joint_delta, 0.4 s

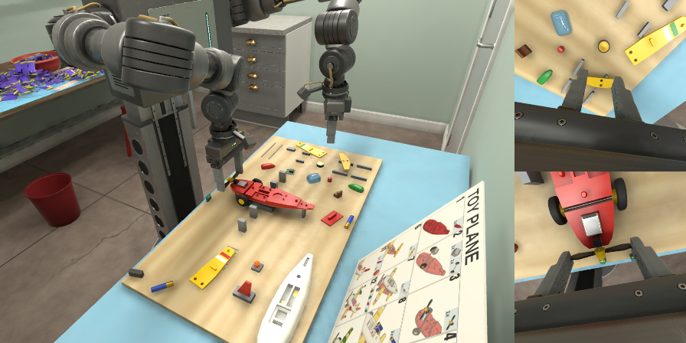R joints 95 11 -113 130 -70 -11 15, 360 -109 867, 3 0 -100, 19 -98 0, 79. L joints 105 21 -117 106 -65 8 -154, 502 164 918, 0 0 -100, -53 85 0, 34. Torso joints 728. Camera 883 -587 1364, -55 62 -56, 77 64 -4

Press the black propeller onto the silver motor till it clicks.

R491498496494501492496495
